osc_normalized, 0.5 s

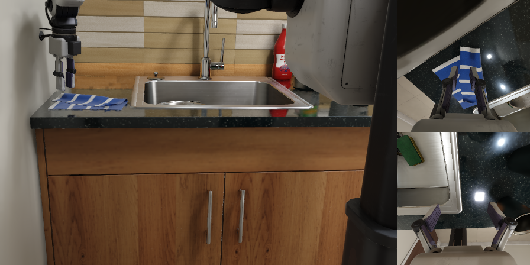R 661 -97 258, 0 0 -100, 0 -100 0, 96. L 641 633 226, 9 6 -99, 84 -54 5, 26. Camera -614 392 469, 95 -11 -30, -11 -99 3

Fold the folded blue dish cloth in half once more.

[-0.002, -0.001, 0.001, 0.000, 0.000, 0.000, -1.00, 0.005, 0.004, -0.097, 0.000, 0.000, 0.000, 0.46]
